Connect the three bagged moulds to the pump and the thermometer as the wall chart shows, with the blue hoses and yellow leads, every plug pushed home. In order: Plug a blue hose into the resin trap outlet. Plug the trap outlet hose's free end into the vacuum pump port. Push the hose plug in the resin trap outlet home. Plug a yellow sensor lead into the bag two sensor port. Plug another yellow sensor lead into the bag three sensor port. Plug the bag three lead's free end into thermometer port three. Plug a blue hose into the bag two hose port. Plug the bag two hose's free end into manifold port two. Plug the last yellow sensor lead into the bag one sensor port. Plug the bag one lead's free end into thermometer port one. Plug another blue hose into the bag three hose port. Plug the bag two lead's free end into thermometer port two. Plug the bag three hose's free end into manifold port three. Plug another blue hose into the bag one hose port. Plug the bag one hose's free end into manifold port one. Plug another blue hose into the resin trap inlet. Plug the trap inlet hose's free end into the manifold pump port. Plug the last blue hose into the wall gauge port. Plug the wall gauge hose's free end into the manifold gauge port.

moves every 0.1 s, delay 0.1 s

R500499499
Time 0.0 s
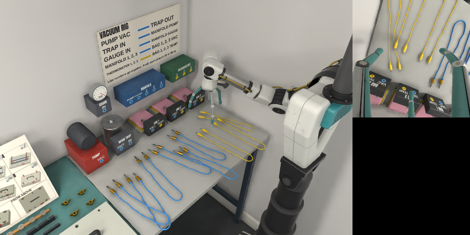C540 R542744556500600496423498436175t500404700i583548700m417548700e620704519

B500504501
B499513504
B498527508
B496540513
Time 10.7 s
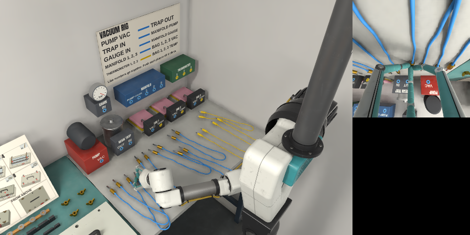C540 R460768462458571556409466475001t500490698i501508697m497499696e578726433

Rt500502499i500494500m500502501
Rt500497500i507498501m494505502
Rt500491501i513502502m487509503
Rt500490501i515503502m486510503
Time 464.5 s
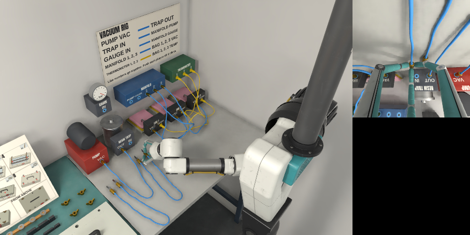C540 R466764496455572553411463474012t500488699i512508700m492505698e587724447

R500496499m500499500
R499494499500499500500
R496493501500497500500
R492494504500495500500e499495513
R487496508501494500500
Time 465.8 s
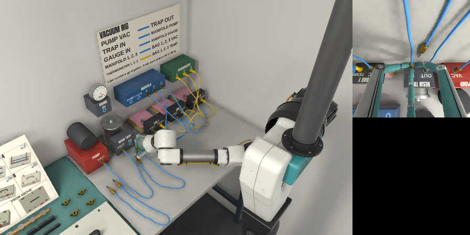C540 R456761503449571548415462465012t500488699i512508700m491505698e581720454

hold
hold
hold
hold
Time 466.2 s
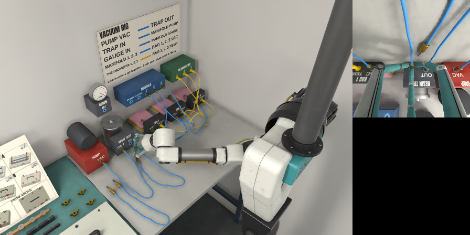C540 R455761504448571548415462464012t500488699i512508700m491505698e580720455

R500500499501500501500
R499500500502500502500
R499500501
R498499502502500501500
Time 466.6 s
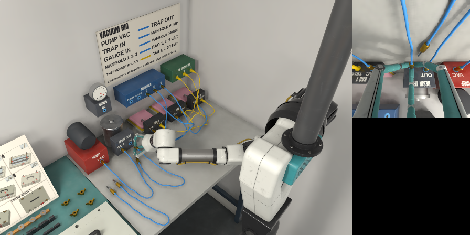C540 R455762504448570549415462464012t500488699i512508700m491505698e581720455

R497499502
R497499501
R497499501
R497499501
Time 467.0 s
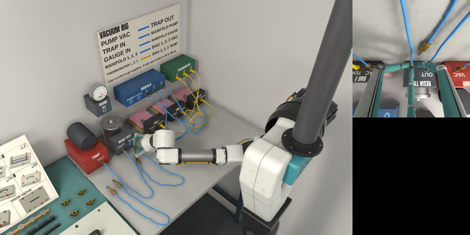C540 R454762505447569549415462463012t500488699i512508700m491505698e580720455

R497499502
R497499502
R497499502m500499500
R497498502m501499499
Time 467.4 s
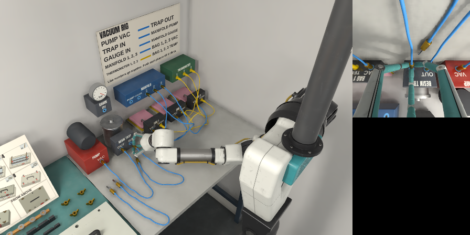C540 R453762506447569549415462463012t500488699i512508700m491505698e579719455

R497498502
hold
hold
hold
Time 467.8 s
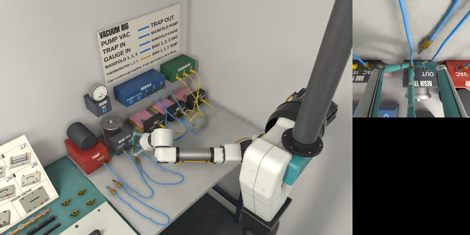C540 R452762507447569549415462463011t500488699i512508700m492504698e578719456

hold
hold
R499499499t500503499i497496499
Rt500501500i500500501
Rt500499500i501500500m499501500
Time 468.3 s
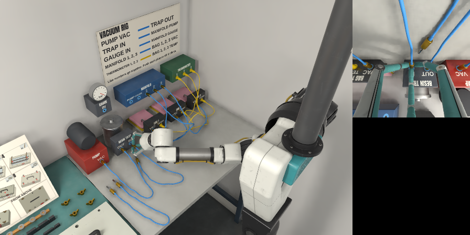C540 R452762507447569549415462463012t500487699i512508700m492504698e578719456

Rt500498500i501501499m498501500
Rt500498500i501501499m497502500
Rt500497500i502501500m497502500
Rt500496500i503501500m496502501
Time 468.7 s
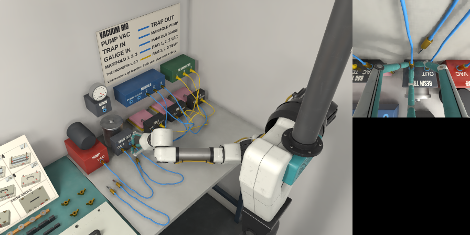C540 R452762507447569549415462463017t500485700i514509699m489506698e578719456

Rm496502501
Rt500498500m496502501
hold
R501499499501500501500m498501501
R501500498503500503500m499501501
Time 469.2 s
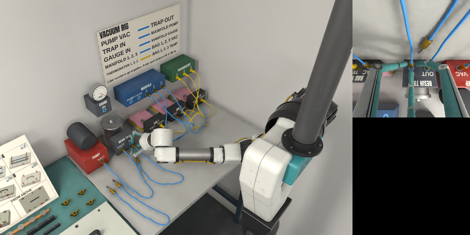C540 R452762507447569549415462463025t500481700i517510699m484509699e578719456

R503502497505500505500
R504504495508500507500
R504506494509500509500
R504506494511500511500
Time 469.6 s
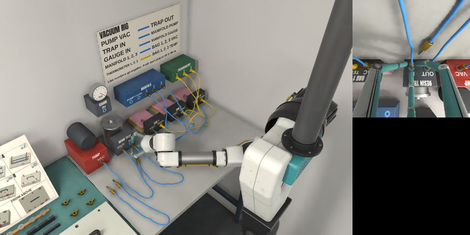C540 R452762507443563553418459461026t500481700i517510699m483510700e580720454

R504505494510500510500
R503504495508500508500
R502502496505500505500
hold
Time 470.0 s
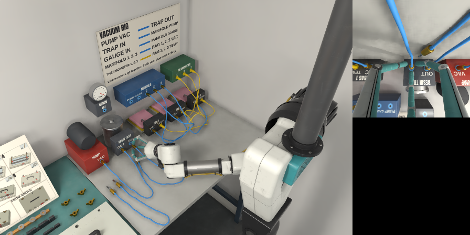C540 R453764506438551559422455457026t500481700i517510699m483510700e585723449

hold
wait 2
R499498498t500502499i498498499m503498499
Rt500508498i490494497m510494497
Rt500504500i496498500m504498500
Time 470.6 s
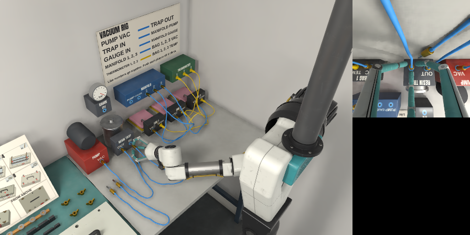C540 R453764505437550560423454456025t500481699i516510699m484509699e586724448

Rt500502501i498499501m502499501
Rt500504499i494496498m507496498
Rt500515494i481489491m520489491
Rt500518492i477486489m524486488
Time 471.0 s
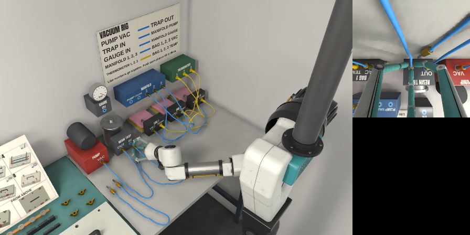C540 R453764505437549560423454456014t500486699i511507699m489506699e586724448

Rt500517493
Rt500517493i477486489m524486489
Ri476485488
R500499499t500518493m525486488
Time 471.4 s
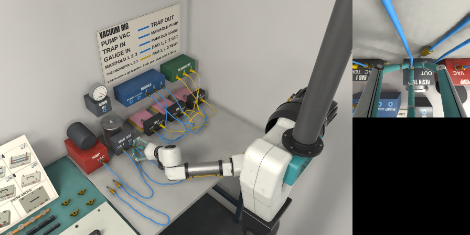C540 R453764505437549560423454456011t500488698i510507698m490506698e586724448

R500498500t500519492i474483486m527485486
R499498500t500522491i470481484m530483484
R498498501t500524489i468480482m532481482
R497499502t500524490
R497500503
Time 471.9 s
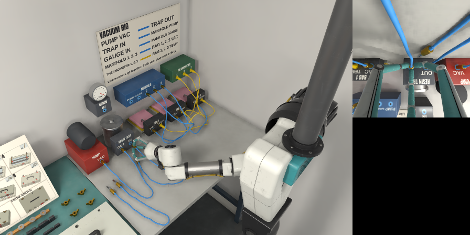C540 R453763505437549560423454456010t500489697i510507698m491506698e586724448

R496500504m532482483
R496500505
R495500505
R496501505
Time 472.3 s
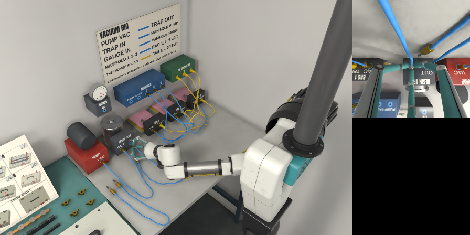C540 R452763506437549560423454456010t500489697i510507698m491506697e585723449

R496501504
R496501505
R495500505
R494500506
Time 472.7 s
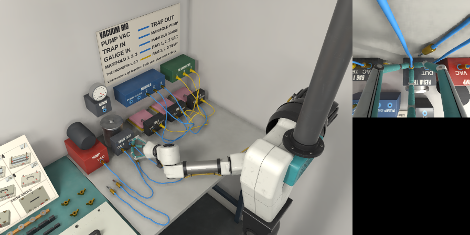C540 R451763507437549560423454456010t500489697i510506698m491506697e584723449

R493500507i467480482m530482484
R493500508
R493500507
R494500506
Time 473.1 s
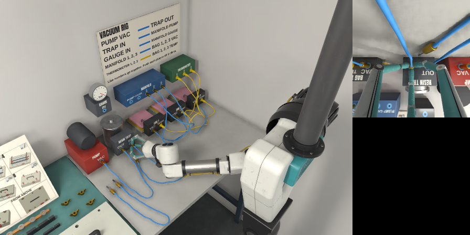C540 R450763509437549560423454456010t500488697i511506698m492505697e582722450

R494501506
R495501506
hold
Rm529483486
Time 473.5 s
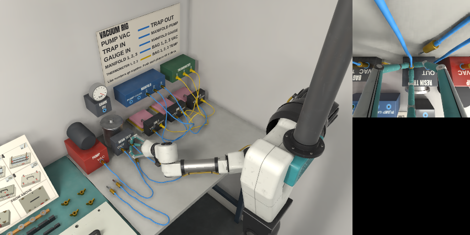C540 R449763509437549560423454456009t500488697i511505698m492505696e581722450

hold
R496501505
Ri466481481m528483486
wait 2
R497501504
R498501502
R500501500
R501501498
R502501497
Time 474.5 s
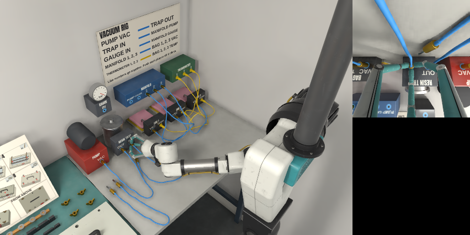C540 R449763509437549560423454456009t500488697i511506698m492505696e581722450

R503500495
hold
hold
hold
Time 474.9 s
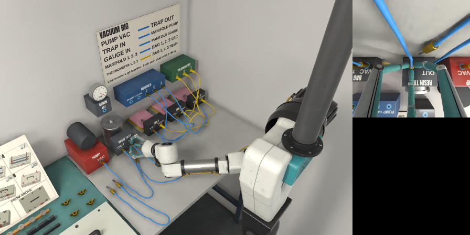C540 R449763509437549560423454456010t500488697i510507698m491505697e582722449

R502500497t501521492i471481484m526484488
R501500498t500513495i481487490m517490493
Rt500505498i493495497m506496498
Rt500499500i500501500m499500500
Rt500499500i501500500m499501500
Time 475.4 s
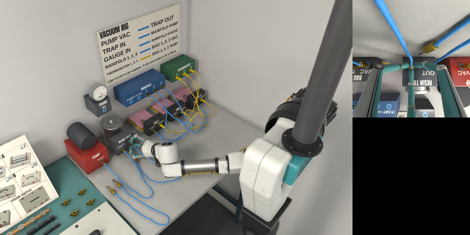C540 R449763509437549560423454456011t500487697i510507698m490505698e582722449

Rt500499500i501500500m499501500
Rt500499500i501500500
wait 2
R502494496t500501500m500500499e503499504
R505488493500501500500
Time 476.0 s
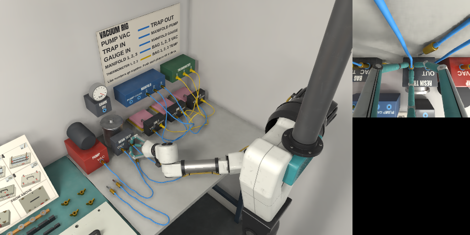C540 R450764509437550560423454456016t500485698i512508698m488507698e582723449

R509482489499502499500
R511479485498503499500
R512483482497506497500t500499500i502501500m498501501
R511488480495509496500t500497501i503501501m497502502
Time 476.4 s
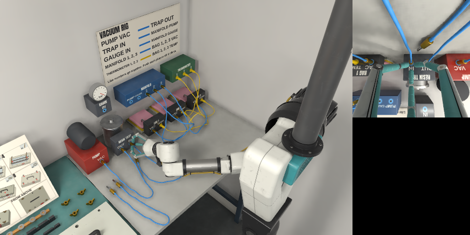C540 R453759506439551560421454458015t500486698i512508698m488507697e584723449

R507494475493511495500t500496502i503501501m496502502
R504496472492513495500t500496501i502501501
R501497469492514494500i502500500
R500497469492515494500t500499500m499501500
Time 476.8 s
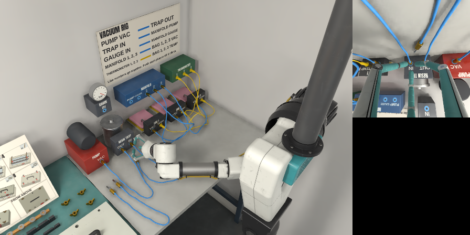C540 R455757498449559563415456472024t500481699i515510699m484509699e581724443

R498497473492515493500i501500500
R497499478492514494500
R497502486493512495500
R498506492495509496500
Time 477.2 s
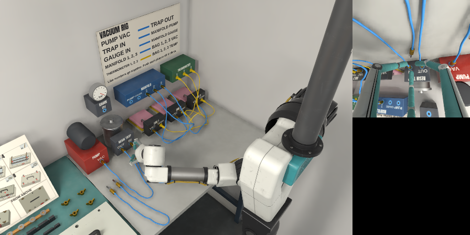C540 R455757490464567564409460490025t500481699i517509699m484510699e570724434

R499510497
R500511498498503498500
R500509499
hold
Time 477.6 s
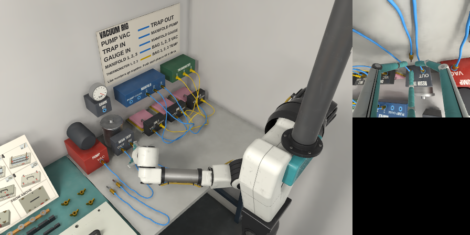C540 R455761489470571564407463498025t500481699i517509699m484510699e565723431

hold
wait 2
R500500499
R500502500500499500500i499500500
R500504502500498501500t500504499i494497498m506496498
